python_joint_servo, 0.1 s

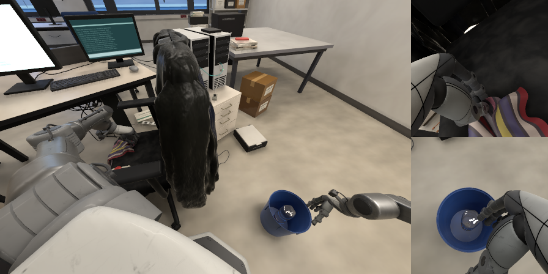R joints 64 62 -100 85 -90 35 -133, 540 -272 477, -44 27 -86, 88 -7 -47, 91, tips 10 -3 134, 25 105 136, 7 105 136, -11 105 132. L joints 4 72 -12 47 122 -66 -88, 382 777 489, 0 0 -100, -82 57 0, 0, tips 18 -46 133, 24 -61 135, 7 -62 135, -11 -57 132. Torso joints 472. Camera 122 44 1172, 59 37 -72, 53 -85 0
right.servo_j([1.110, 1.085, -1.742, 1.480, -1.571, 0.610, -2.316])
right.gripper.move(0.091)
right.move_thumb(0.010, -0.003, 0.134)
right.move_index(0.025, 0.105, 0.136)
right.move_middle(0.007, 0.105, 0.136)
right.move_ring(-0.011, 0.105, 0.132)
left.servo_j([0.065, 1.264, -0.213, 0.819, 2.123, -1.148, -1.532])
left.gripper.move(0.000)
left.move_thumb(0.018, -0.046, 0.133)
left.move_index(0.024, -0.061, 0.135)
left.move_middle(0.007, -0.062, 0.135)
left.move_ring(-0.011, -0.057, 0.132)
torso.move(0.472)

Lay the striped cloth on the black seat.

right.servo_j([1.111, 1.085, -1.741, 1.481, -1.571, 0.611, -2.315])
right.move_thumb(0.010, -0.002, 0.134)
right.move_ring(-0.011, 0.105, 0.131)
left.servo_j([0.073, 1.268, -0.242, 0.907, 2.113, -1.115, -1.502])
left.move_thumb(0.018, -0.053, 0.130)
left.move_index(0.024, -0.057, 0.134)
left.move_middle(0.006, -0.058, 0.133)
